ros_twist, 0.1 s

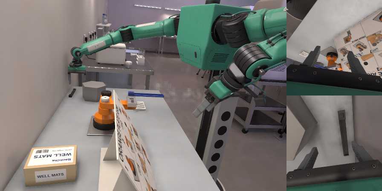R 712 -452 81, 0 0 -100, 99 -17 0, 88. L 316 457 266, 23 -44 -87, 88 48 -1, 70. Base. Camera 704 977 515, -30 -89 -34, -95 29 9

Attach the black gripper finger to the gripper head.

right_twist: {linear: {x: 0.004, y: -0.003, z: -0.021}, angular: {x: -0.02, y: -0.05, z: 0.00}}
right_gripper: {position: 0.088}
left_twist: {linear: {x: 0.000, y: 0.000, z: 0.000}, angular: {x: 0.00, y: 0.00, z: 0.00}}
left_gripper: {position: 0.070}
cmd_vel: {linear: {x: 0.000, y: 0.000}, angular: {z: 0.00}}
